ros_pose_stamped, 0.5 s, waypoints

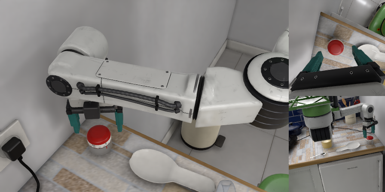R 719 411 93, 0 0 -100, -84 -53 0, 94. Camera 415 720 618, 35 -61 -71, -87 -50 0
pose: {position: {x: 0.7192, y: 0.4114, z: 0.0926}, orientation: {x: 0.876, y: -0.482, z: 0.002, w: 0.001}}
gripper: {position: 0.0940}

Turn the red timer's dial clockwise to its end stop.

pose: {position: {x: 0.7246, y: 0.4114, z: 0.0518}, orientation: {x: 0.876, y: -0.483, z: 0.002, w: 0.001}}
gripper: {position: 0.0870}
